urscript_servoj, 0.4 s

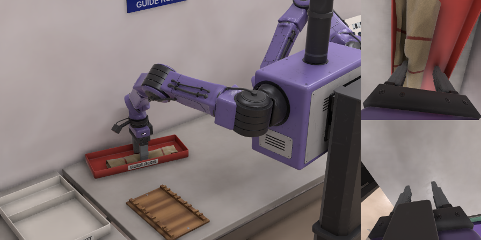R joints 121 26 46 139 -76 -59 42, 284 -95 897, -1 0 -100, 97 -24 -1, 54. L joints 97 12 37 58 -33 -63 -66, 614 174 818, 0 0 -100, 93 -36 0, 64. Torso joints 784. Base. Camera -678 1210 1815, 64 -61 -46, -70 -72 -2
servoj([2.1050, 0.4492, 0.8001, 2.4199, -1.3253, -1.0268, 0.7318]) # right
rq_move(108) # right
servoj([1.6907, 0.2101, 0.6472, 1.0070, -0.5782, -1.0942, -1.1472]) # left
rq_move(80) # left
set_torso([0.784])
set_base([0.000, 0.000, 0.0000])

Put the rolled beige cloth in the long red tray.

servoj([2.1047, 0.4498, 0.7998, 2.4192, -1.3249, -1.0268, 0.7304]) # right
servoj([1.6829, 0.2048, 0.6513, 0.9874, -0.5735, -1.0998, -1.1532]) # left
rq_move(87) # left
